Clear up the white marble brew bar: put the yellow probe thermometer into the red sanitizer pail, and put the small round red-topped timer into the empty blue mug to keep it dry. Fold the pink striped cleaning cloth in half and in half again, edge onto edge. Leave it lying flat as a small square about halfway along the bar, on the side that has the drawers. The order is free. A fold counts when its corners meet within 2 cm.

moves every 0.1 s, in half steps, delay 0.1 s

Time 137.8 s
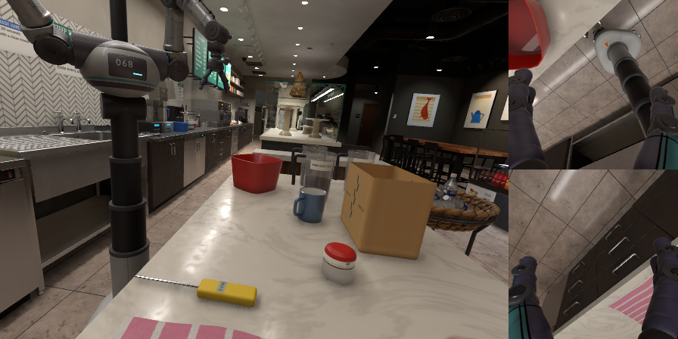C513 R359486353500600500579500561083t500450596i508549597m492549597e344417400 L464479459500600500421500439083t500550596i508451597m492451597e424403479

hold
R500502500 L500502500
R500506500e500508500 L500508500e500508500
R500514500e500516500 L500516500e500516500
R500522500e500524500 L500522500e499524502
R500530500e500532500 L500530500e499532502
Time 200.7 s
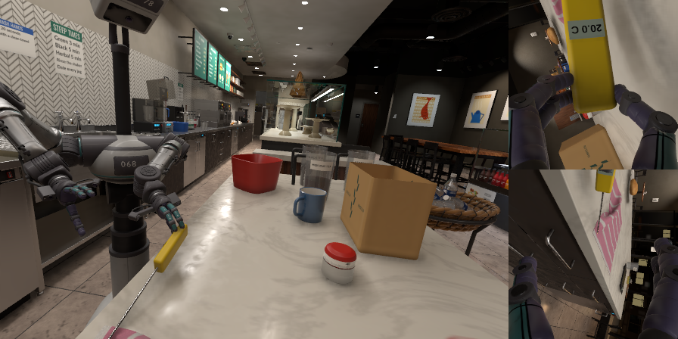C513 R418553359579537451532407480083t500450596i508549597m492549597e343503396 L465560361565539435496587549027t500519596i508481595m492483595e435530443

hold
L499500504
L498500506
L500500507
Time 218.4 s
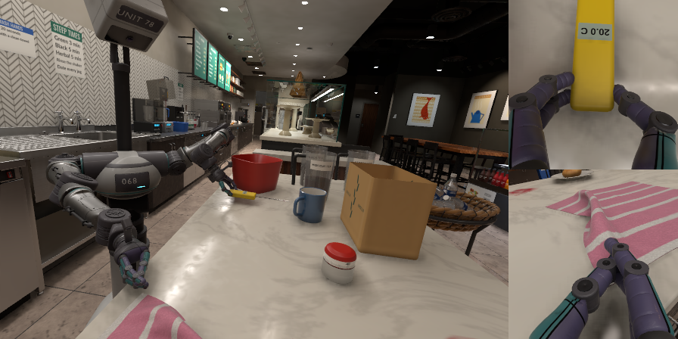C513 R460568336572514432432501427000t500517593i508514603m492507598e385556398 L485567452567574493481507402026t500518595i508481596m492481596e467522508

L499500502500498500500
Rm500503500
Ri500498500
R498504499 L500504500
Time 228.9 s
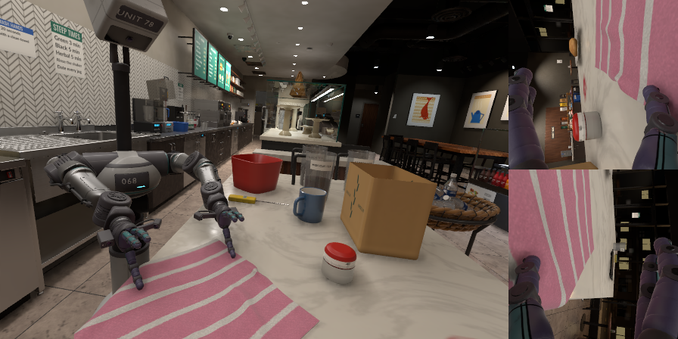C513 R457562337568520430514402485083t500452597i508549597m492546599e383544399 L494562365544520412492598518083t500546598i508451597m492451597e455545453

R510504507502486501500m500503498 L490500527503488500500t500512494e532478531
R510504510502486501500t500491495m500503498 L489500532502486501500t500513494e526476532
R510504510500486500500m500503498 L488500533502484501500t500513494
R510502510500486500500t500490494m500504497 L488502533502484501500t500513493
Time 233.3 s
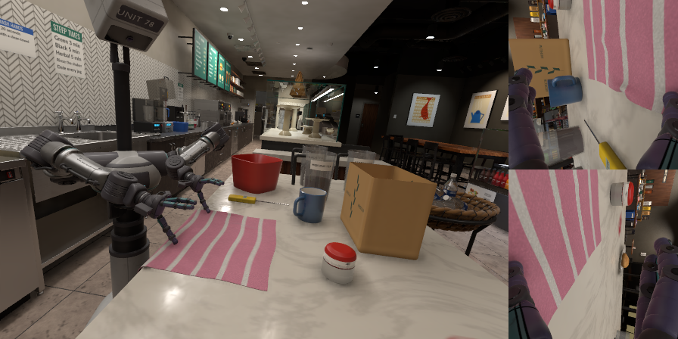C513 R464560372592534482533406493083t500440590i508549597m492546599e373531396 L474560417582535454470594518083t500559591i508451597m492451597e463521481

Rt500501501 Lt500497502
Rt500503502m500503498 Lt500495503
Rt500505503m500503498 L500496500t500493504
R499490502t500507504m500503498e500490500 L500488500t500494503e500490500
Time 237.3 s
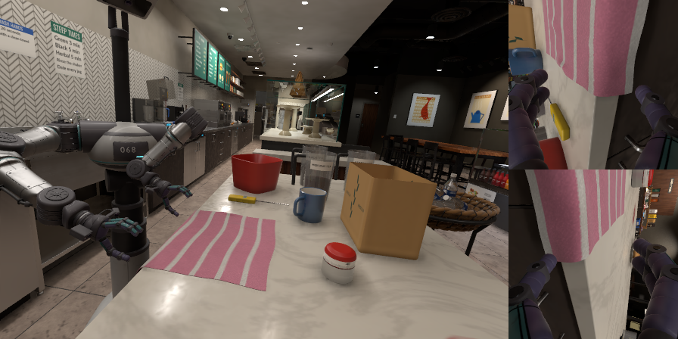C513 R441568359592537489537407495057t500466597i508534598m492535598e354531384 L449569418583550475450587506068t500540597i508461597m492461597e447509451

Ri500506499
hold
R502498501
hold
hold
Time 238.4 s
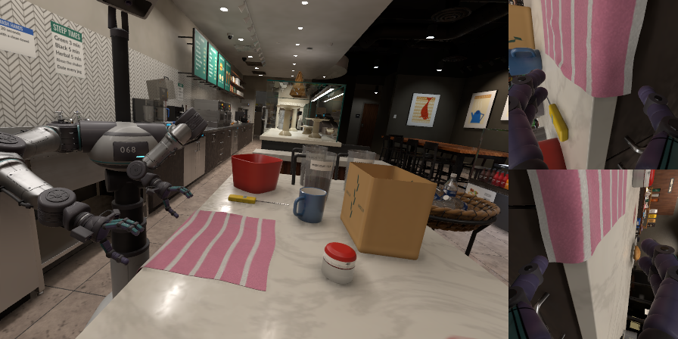C513 R441571359592537489537407495070t500459596i508540597m492540597e355534384 L450571418583550476450587506070t500541596i508460597m492460597e448511450

R516546499 L515542496
R524536498 L522530497
R534522495 L532516496
R541510495 L538506496
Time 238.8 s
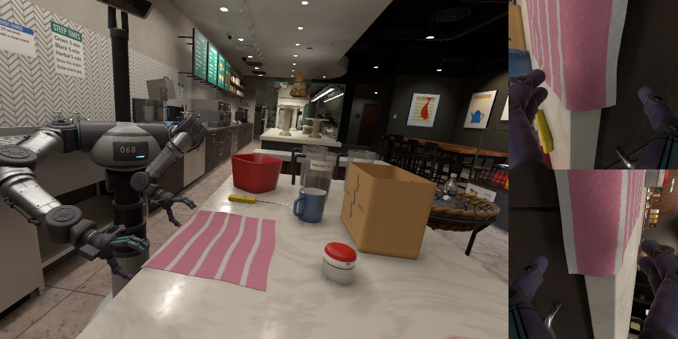C513 R445579359592537489537407495070t500459596i508540597m492540597e360540386 L453578418583550476450587506070t500541596i508460597m492460597e448516449

R541502495 L538500496
R534498495 L532500496
R522494497 L518496499
R507490500 L506492499
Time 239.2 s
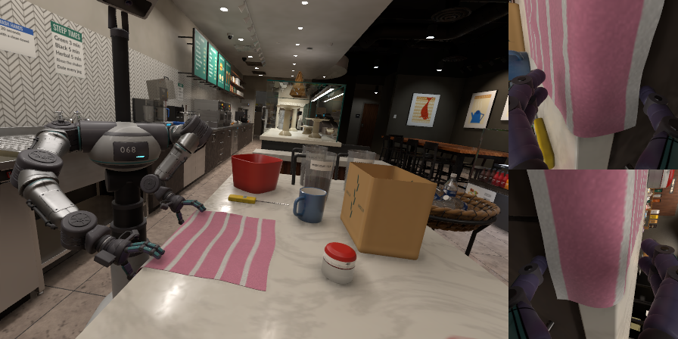C513 R453580358592538489537407495070t500459596i508540597m492540597e372542391 L462579417583550476450587506070t500541596i508460597m492460597e452515452

R494486501 L494488501
R484486501 L486486502
R480486503 L483484503
R478482503 L482482504
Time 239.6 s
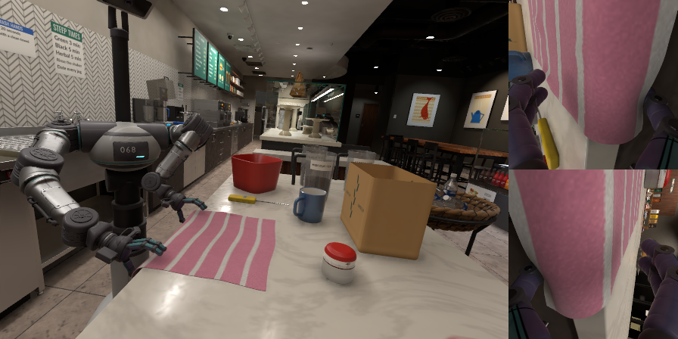C513 R452578358592537489537407495070t500459596i508540597m492540597e369540390 L461577417583550475450587507070t500541596i508460597m492460597e452514452

R479482505 L483482503
R482484504 L486484502
R488488503 L490490503
hold
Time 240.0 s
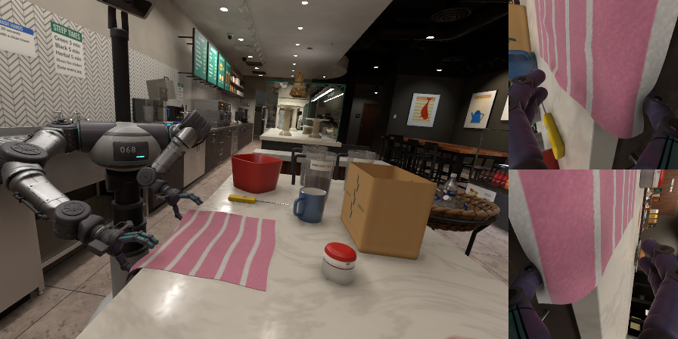C513 R448574358592537489537407495070t500459596i508540597m492540597e362537386 L457574417583550475450587507070t500541596i508460597m492460597e450511452

hold
hold
hold
R494494501t500501500i500499500m500499500 L496494499t500497500i500502500m500502500
R490488500t500504500i500498500 L492490501t500491501i500507501m500507501
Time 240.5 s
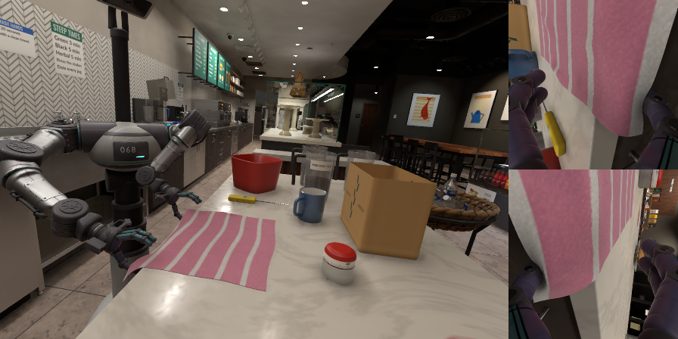C513 R447574359592537489537407495069t500459596i508540597m492540597e361536386 L456573417583550475450587507069t500541596i508460597m492460597e450511452

R486482502t500503500i500499500 L489486502t500497500i500503500m500503500
R486480502t500510501i500494501m500494501 L489484502t500496500i500504500m500504500
R489478502t500499500i500499500m500499500 L489482502t500486499i500512500m500511500
R492478501t500502500i500496500m500497500 L492480501t500501500i500502500m500501500
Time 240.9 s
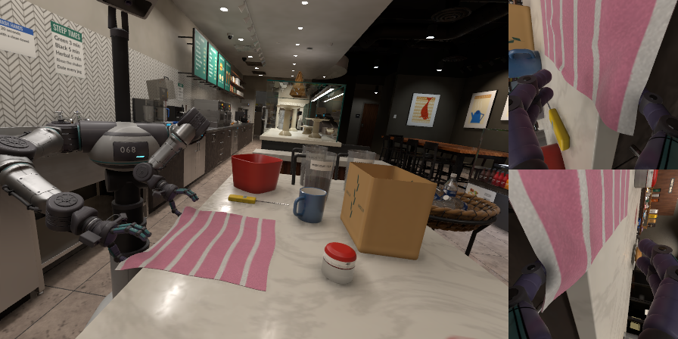C513 R444570359592537489537407495060t500466596i508536597m492537597e358533385 L454570418583550475450587507056t500533597i508467597m492466597e449509452

R496478502i500496500m500497500 L497482500t500500499i500503500m500503500
R502480501t500504500i500496500m500495500 L502484501t500503499i500501499m500502499
R508486499t500502500i500496500 L507488500t500499499i500503499
R513492499t500503500i500496500 L511492498t500496500i500504500m500504500
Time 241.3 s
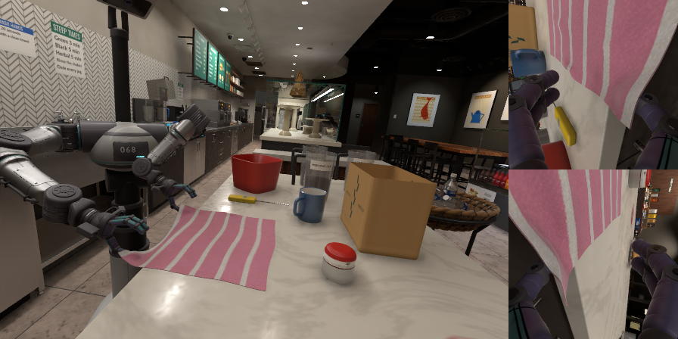C513 R444566359592537489537407495056t500466596i508533597m492534597e357530384 L454567418583550475450587507051t500532596i508470597m492470597e449507453

R513496499t500502500i500496500m500496500 L514498498t500495500m500503500
R511500498t500503500i500495500 L513500499
R508502499t500503500m500496500 Lt500499500i500502500m500502500
Rt500503500m500496500 Lt500490499i500510499m500510499
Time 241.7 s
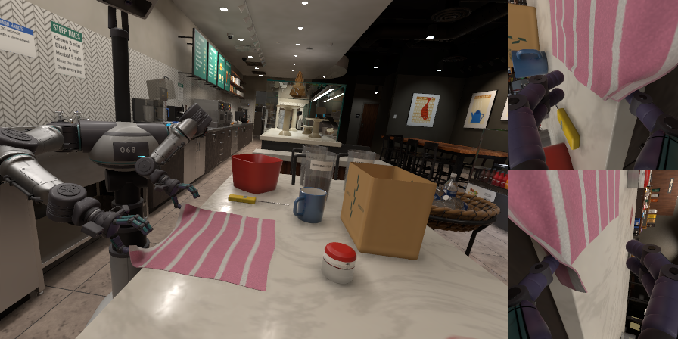C513 R447566358592538489537407495048t500469596i508528597m492529597e361530385 L457566418583550475450587506043t500528596i508473597m492473597e450506454

Rt500503500 L500500500t500499500i500501500m500501500
Rt500503500 Li500498500m500499500
Rt500502500i500497500m500498500
Rt500511498i500489498m500490498 Li500497500
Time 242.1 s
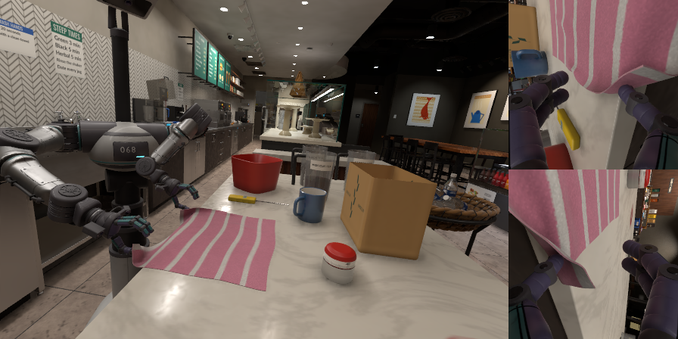C513 R447566358592537489537407495044t500472596i508527597m492527597e361530385 L457566417583550475450587506039t500526596i508476597m492476597e450506454

Rt500501500i500499500m500499500
Ri500502500m500502500
hold
hold
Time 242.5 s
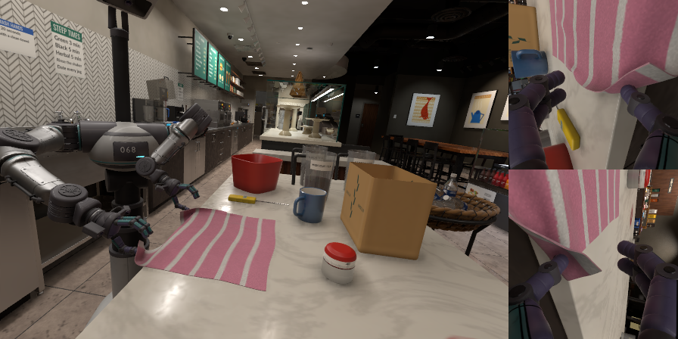C513 R447566358592537489537407495039t500475596i508524597m492525597e361530385 L457566417583550475450587507041t500527596i508474597m492474597e450506454

hold
hold
L498500499506504502500
L498500496514510505500t500499500
L498502496521514508500i500501500
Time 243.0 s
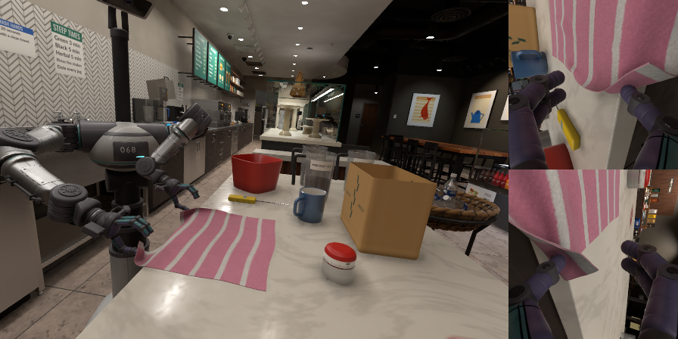C513 R447566358592537489537407495041t500473596i508526597m492526597e361530385 L456566417582551475450586510041t500527596i508474597m492474597e451505454

L496502495527518510500m500501500
L498502493527520510500t500495500i500504500m500504500e513496512
L498502493526520512500t500499500i500501500m500501500
L496504495528518513500t500497500i500503500m500502500
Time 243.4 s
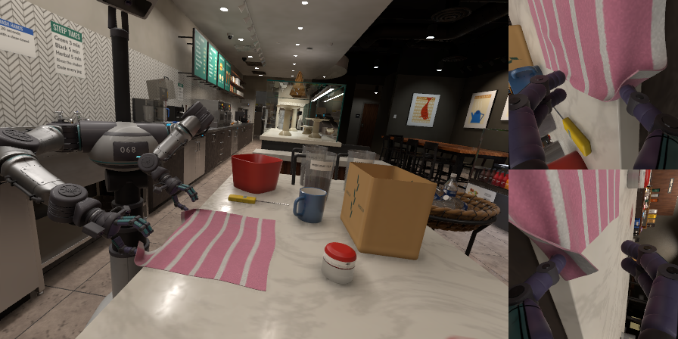C513 R447566358592537489537407495041t500473596i508526597m492526597e361530385 L456567416576560475447579530039t500525596i508475597m492475597e452504456

L496502492529518511500t500501500i500501500
L496502492527518510500
L498504493527518510500t500499500i500501500m500501500
L496506495527518510500t500499500
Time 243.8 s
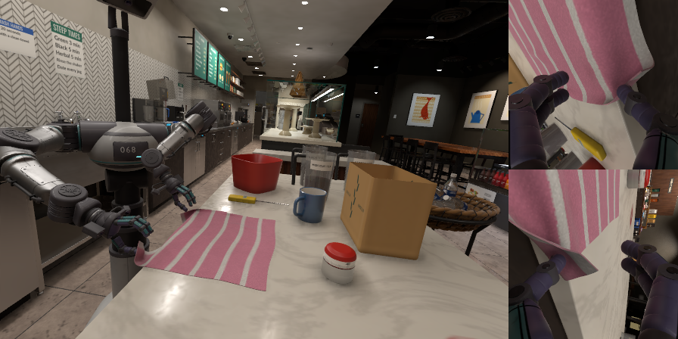C513 R447566358592537489537407495041t500473596i508526597m492526597e361530385 L455568414566572480446564554036t500524596i508477597m492477597e454503458

L496506495525518510500i500502500m500502500
L495508496523516509500t500497500i500503500m500503500
L497510498523516509500t500491498i500507499m500507499
L495510496526516509500t500499500i500501500m500501500
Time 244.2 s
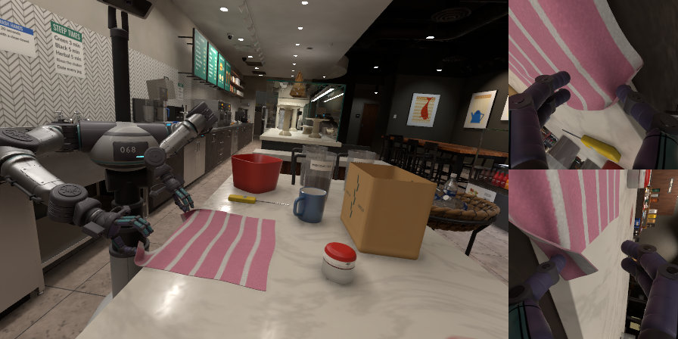C513 R447566358592537489537407495041t500473596i508526597m492526597e361530385 L454570413559579485449551570034t500523596i508478597m492478597e454504458

L496510495526516509500t500493499i500506499m500506499
L496510495523516509500t500502501i500499500m500500501
L495510496523516509500t500500501i500501500
L497508498520514507500i500499501
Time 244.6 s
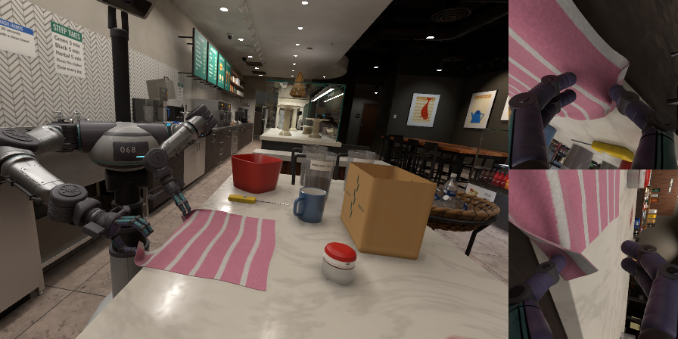C513 R447566358592537489537407495041t500473596i508526597m492526597e361530385 L453572413552585493456533583023t500517595i508483596m492483596e454506457

L497506498515510506500t500501500
L498502499508506503500
hold
L499500502500500500500
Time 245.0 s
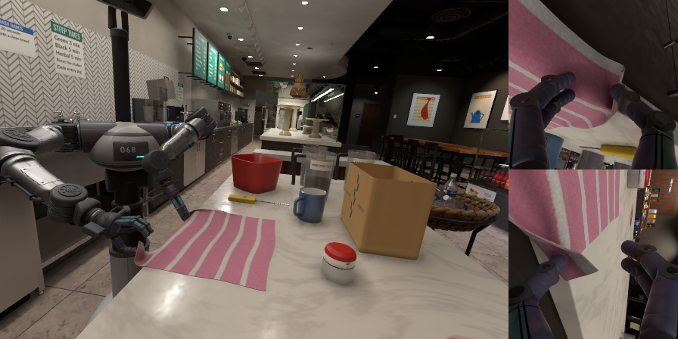C513 R447566358592537489537407495041t500473596i508526597m492526597e361530385 L453574412547588499461522589026t500519596i508482597m492481597e454508456

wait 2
L500498500
R502500501500500503500 L500494500497498498500t500501500i500499499m500499499
R502500501502500511500 L497486500491494496500
R503500500503500520500 L494478501483488493500t500503500i500497500m500497500
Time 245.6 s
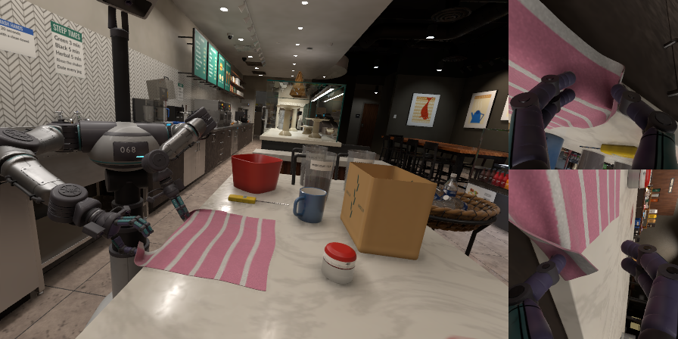C513 R447566358592538489538408495041t500473596i508526597m492526597e361529385 L453573412548588499461523589027t500519596i508482597m492481597e454508456

R506498499503500522500 L493474500478484489500t500503500i500497500
R507500498504500525500m500499500 L491476499475482487500t500503500i500496500m500497500
R505500496504500528500 L491480496474480488500t500504500i500496500m500496500
R505500496503502530500t500502500i500498500m500498500 L489484495474480488500m500497500
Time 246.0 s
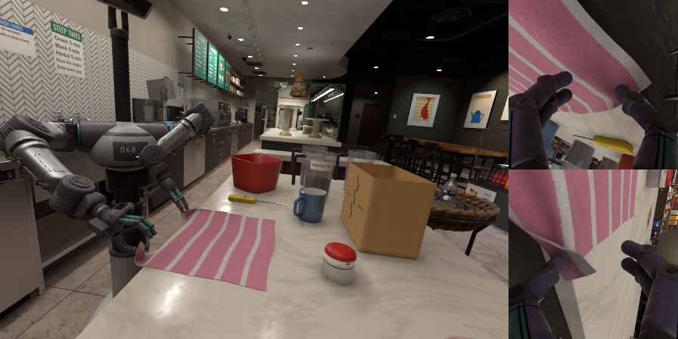C513 R448567358583555490554416493041t500473596i508526597m492526597e371519390 L451568412556582491453541578033t500522596i508478597m492478597e452503456

R506502499504500528500t500507499i500495499m500495499 L489488492474482488500t500504500i500496500m500496500
R504502501504500525500t500501500i500499500m500499500 L490490490474482488500
R503502500502500521500 L490492490474480488500t500505500i500495500m500495500
R500500500502500514500t500499500i500500501m500499500 L489496492473480486500t500503500i500497500m500497500
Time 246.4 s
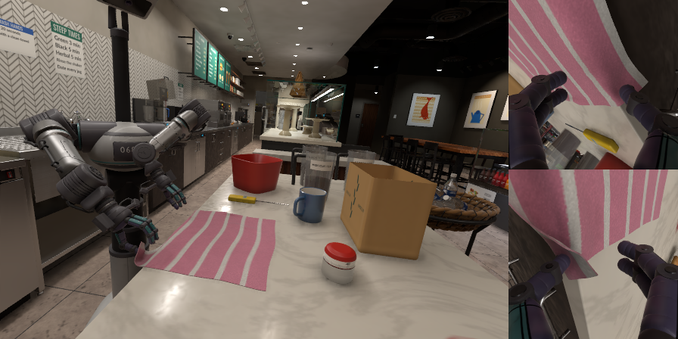C513 R449567358571570491569429491035t500477596i508523596m492523597e379517395 L449565410565575484447559561041t500526596i508474597m492475597e447502454

R499502502i500499500m500499500 L490498490473482486500t500505500i500495500m500495500
R497502500t500504500i500496500m500496500 L489500487474482488500t500502500i500498500m500498500
R497504500i500497500m500497500 L491500489474482488500t500505500i500495500m500495500
R496504502t500509499i500494499m500494499 L493504490475482487500t500502500i500498500m500497500
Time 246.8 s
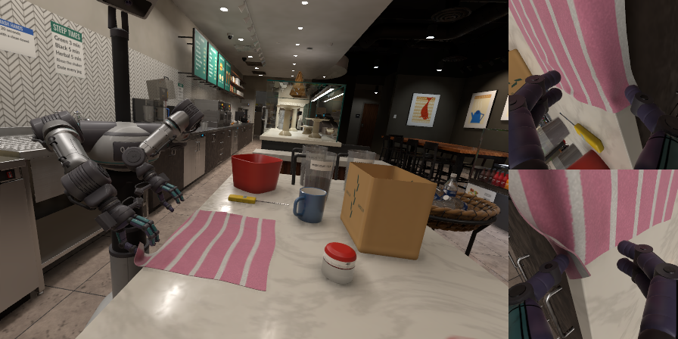C513 R449568358568573492573432491034t500477596i508522597m492522597e380518396 L447565407574564481447574541049t500531596i508470597m492471597e442504450

R494504501t500502500i500498500m500498500 L493506490477482488500t500505500i500495500m500495500
R494502501499500502500t500503500i500495500m500495500 L494510488475482490500t500502500i500498500m500498500
R496502502i500499500m500499500 L495512486475482490500t500505500i500495500m500495500
R496504502t500506499i500495499m500495499 L495512486478484489500t500502500i500498500m500498500
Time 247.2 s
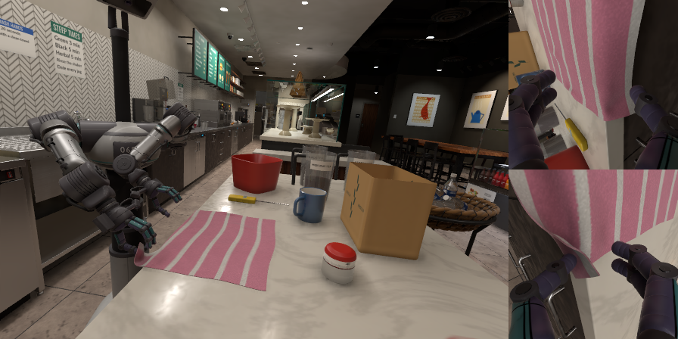C513 R448569358567573492573432491025t500482596i508518597m492518597e380517395 L446567405582554481449584520057t500534596i508467597m492467597e437508446

R494504501t500501500i500499500m500499500 L497510488483488490500t500505500i500495500m500495500
R494504501t500503500i500496500m500496500 L496508492489492495500t500505500i500495500m500495500
R496504502t500503501i500496501m500496501 L500504497494496498500t500504500
R496504502 L500500500
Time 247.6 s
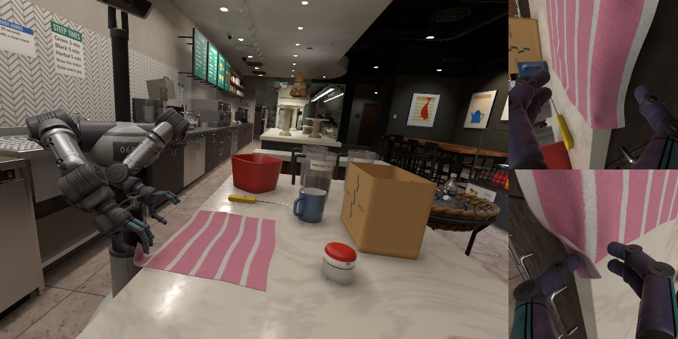C513 R447569358567574491573432491020t500484596i508516596m492515596e379517395 L446568402586547482453588507065t500539596i508462597m492462597e434512444

R494502501t500504500i500495500m500495500
R496502499t500505500i500495500m500494500
R497502500t500505500i500494500m500494500
R499502502t500505500i500495500m500495500
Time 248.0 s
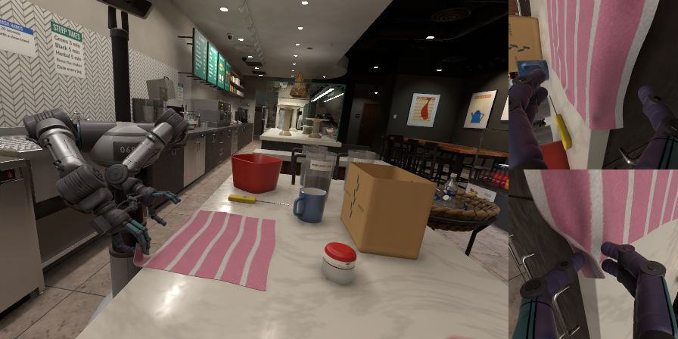C513 R446570358567573491573432491008t500490596i508510597m492509597e378516394 L446568402587547482454588506070t500541596i508460597m492460597e434512444

R499500502t500505500i500494500m500494500
Rt500505500i500494500m500494500
Rt500505500i500494500m500494500
Rt500505500i500494500m500494500
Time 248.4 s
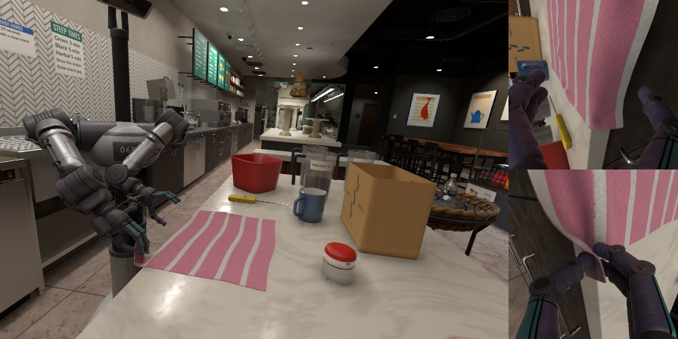C513 R446571358567574492573432491000t500495597i508504597m492504598e378516394 L446568402587547482454588506070t500541596i508460597m492460597e434512444

Rt500507499i500493499m500494499
Rt500505498i500495498m500495498
Rt500512494i500489495m500489495
Rt500519489i500484491m500484491
R496502499500500497500t500521487i500482490m500482490 L501508498
R492504497499500492500 L505520494e508526496
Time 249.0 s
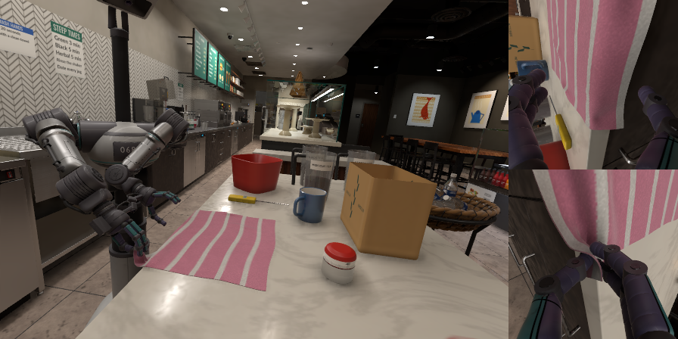C513 R446571358568573491572432491000t500496597i508503598m492501598e377516394 L446569402587547482453588506070t500541596i508460597m492460597e434512443

R491504496498500489500 L508532489e514540495
R490504497498500489500 L511542488e509546494
R493502500499500492500 L518538489
L525526489
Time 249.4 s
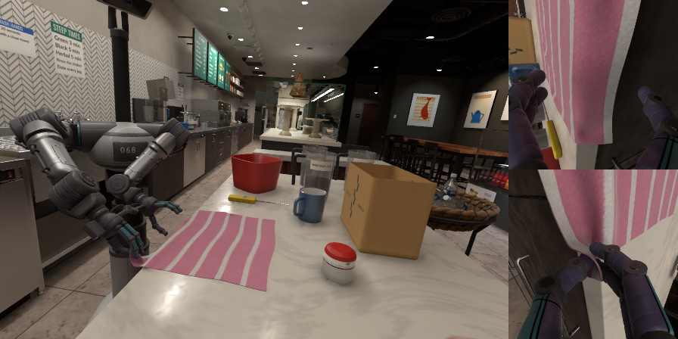C513 R444572357573568491568427492000t500496597i508503598m492501598e374517392 L448576400587547482453588506070t500541596i508460597m492460597e435519442

L534514490
L539506494
L536500494
L531498495
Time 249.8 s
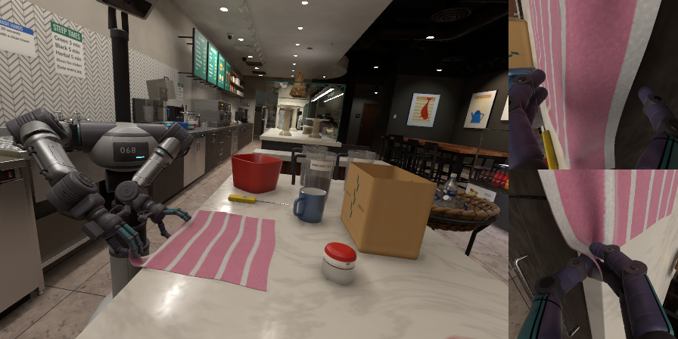C513 R444571357573567491567426492000t500496597i508503598m492501598e373517391 L456579398587547482454588506070t500541596i508460597m492460597e439522443

L518496499
L504492501t500499500
L495486506t500497500i500501500m500501500
L489484515t500499500i500500499m500499500
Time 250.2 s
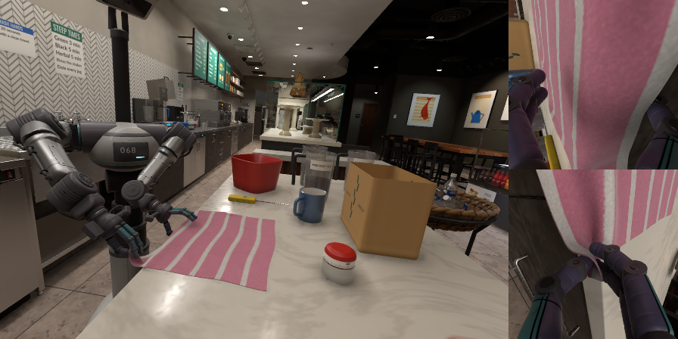C513 R444571357573567491567426492000t500496597i508503598m492501598e373517391 L458577398587547482454588506069t500540596i508460597m492460597e440521444

L486482519t500498500i500503500m500503500
L486482522t500497500
L488482523t500491501i500507501m500507501
L488484526t500499500i500503500m500501500
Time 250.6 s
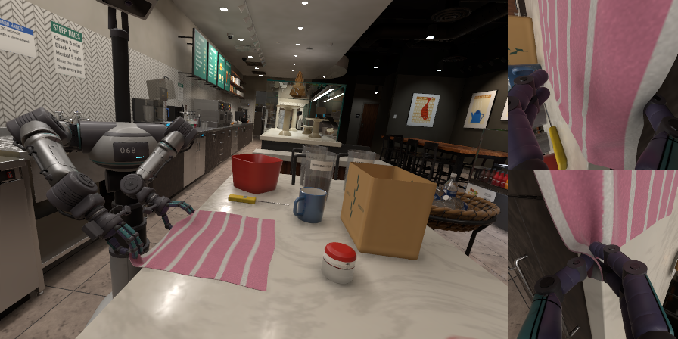C513 R444571357573567491567426492000t500496597i508503598m492501598e373517391 L455574402586547482453588506064t500537596i508462597m492462597e440517445

L491484526t500498500i500504500m500503500
L494484528m500503499
L499486529i500504500
L502488528t500498500m500504500
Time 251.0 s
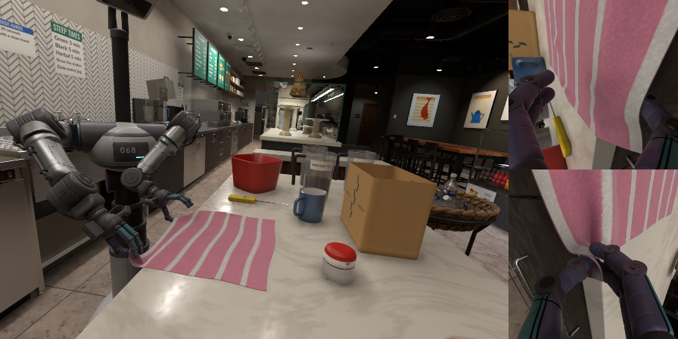C513 R444571357573567491567426492000t500496597i508503598m492501598e373517391 L454570408586547482454588506056t500534596i508467597m492467597e442512447

L503490530t500497500i500504500m500505500
L505492531t500497500i500503500
L506496529t500497500i500504500m500505500
L505498524t500497500m500503500
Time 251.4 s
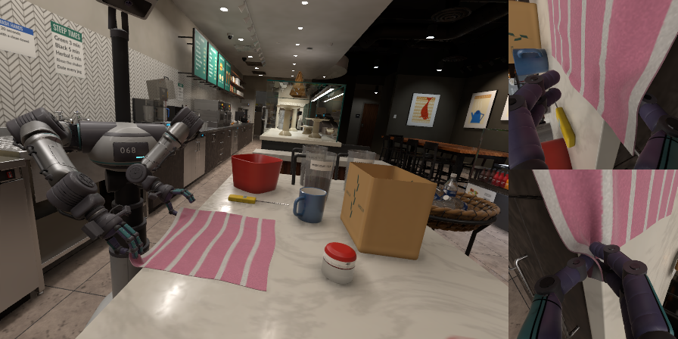C513 R444571357573567491567426492000t500496597i508503598m492501598e373517391 L455569415586547482453588506049t500531596i508471597m492471597e445509449

L504500515t500497500
Lt500497500
Lt500497500i500504500m500504500
L500498500t500491499i500509499m500509499
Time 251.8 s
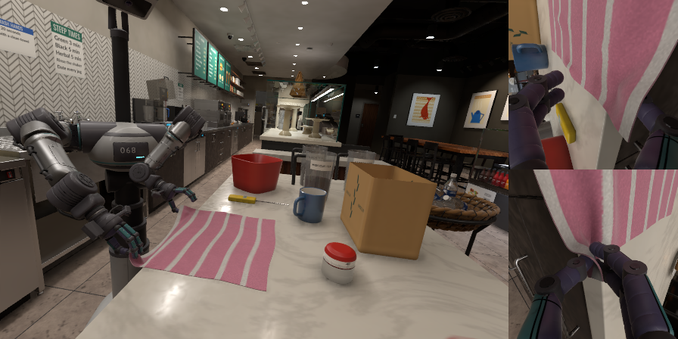C513 R444571357573567491567426492000t500496597i508503598m492501598e373517391 L455569417586547482453588506044t500528596i508474597m492474597e446508450

Lt500499500i500499500m500499500
Lt500501500i500497500m500497500
hold
hold
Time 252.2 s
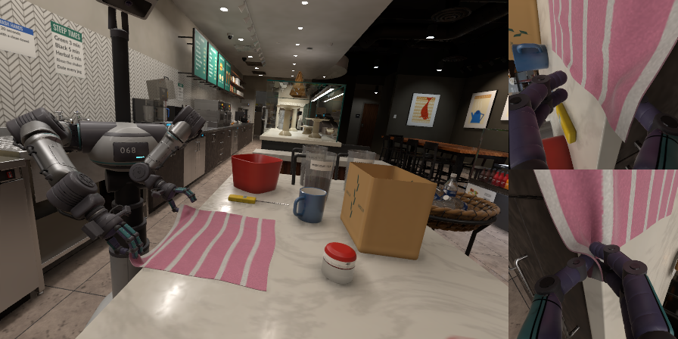C513 R444571357573567491567426492000t500496597i508503598m492501598e373517391 L455569417587547482453588506042t500527596i508474597m492474597e446508450

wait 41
L499502502t500499500i500501500m500501500
Lt500496500i500503500m500503500
L497504500t500490498i500507499m500507499
L497504500t500498500i500503500m500503500
